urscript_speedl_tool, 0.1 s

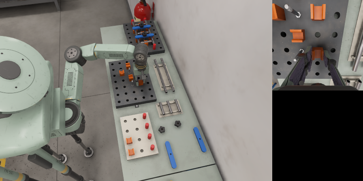R 24 941 685, 0 100 0, 98 0 20, 29. Base. Camera 1006, 0 84 55, 100 0 0

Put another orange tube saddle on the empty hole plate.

speedl(in_tool([0.001, 0.000, 0.018, 0.00, 0.00, 0.00]), a=5)
rq_move(252)
set_base([0.000, 0.000, 0.00])
